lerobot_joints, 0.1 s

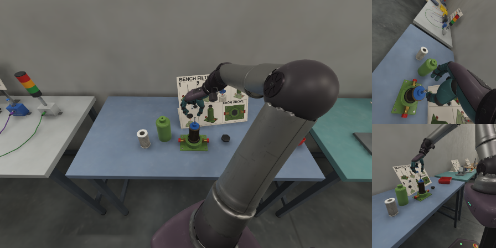R joints 68 27 41 95 23 58 -89, 482 -168 231, 0 0 -100, 68 74 0, 41, tips 15 19 124, 24 76 125, 6 75 125, -10 40 66, -21 39 60. Torso joints 717. Base. Camera 12 115 742, 60 -32 -73, -47 -88 0
{"j1.pos": 67.9, "j2.pos": 26.7, "j3.pos": 41.5, "j4.pos": 95.3, "j5.pos": 22.5, "j6.pos": 57.8, "j7.pos": -89.4, "grip.pos": 43, "thumb_x.pos": 14.9, "thumb_y.pos": 19.1, "thumb_z.pos": 124.1, "index_x.pos": 23.6, "index_y.pos": 75.6, "index_z.pos": 125.4, "middle_x.pos": 6.0, "middle_y.pos": 74.5, "middle_z.pos": 125.1, "ring_x.pos": -9.9, "ring_y.pos": 40.0, "ring_z.pos": 66.4, "little_x.pos": -21.3, "little_y.pos": 39.0, "little_z.pos": 60.1, "t1.pos": 716.8, "forward.pos": 0.0, "left.pos": 0.0, "turn_left.pos": 0.0}

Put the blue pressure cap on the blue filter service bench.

{"j1.pos": 69.3, "j2.pos": 26.3, "j3.pos": 41.2, "j4.pos": 95.6, "j5.pos": 22.8, "j6.pos": 58.7, "j7.pos": -90.2, "grip.pos": 44, "thumb_x.pos": 15.0, "thumb_y.pos": 18.4, "thumb_z.pos": 124.1, "index_x.pos": 23.6, "index_y.pos": 76.0, "index_z.pos": 125.3, "middle_x.pos": 6.0, "middle_y.pos": 74.9, "middle_z.pos": 125.2, "ring_x.pos": -9.9, "ring_y.pos": 40.0, "ring_z.pos": 66.6, "little_x.pos": -21.0, "little_y.pos": 39.1, "little_z.pos": 60.2, "t1.pos": 716.8, "forward.pos": 0.0, "left.pos": 0.1, "turn_left.pos": 0.0}
